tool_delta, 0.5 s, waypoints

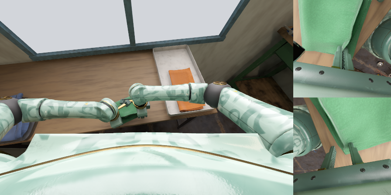R -27 607 193, 2 100 -9, -18 9 98, 34. L -155 597 161, 0 99 12, 40 11 -91, 3. Base. Head 0 64. Camera 1405, 0 90 44, 100 0 0

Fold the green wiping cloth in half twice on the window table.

R500500503501500500501 L499509496522500501497 B500500500
